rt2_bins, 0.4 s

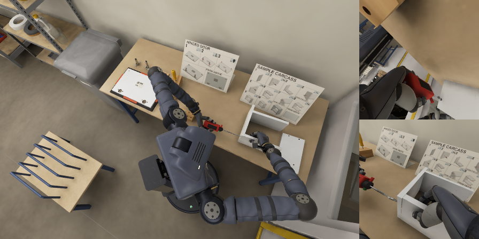R 478 31 112, -28 32 -91, 64 77 7, 9, tips 17 33 124, 21 58 125, 3 56 125, -13 54 121, -28 53 109. L 300 216 98, 69 -73 -2, 56 51 65, 35, tips 14 -23 124, 18 -73 125, 4 -73 125, -12 -65 122, -28 -67 109. Base. Camera 39 -175 1282, 5 41 -91, 92 -37 -11

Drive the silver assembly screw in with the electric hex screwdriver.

0 128 128 128 128 128 128 255 128 128 128 128 128 128 128 128 128 128 128 128 128 128 128 130 126 127 128 128 128 202 128 128 128 128 128 128 128 128 128 128 128 128 128 128 128 128 128 128
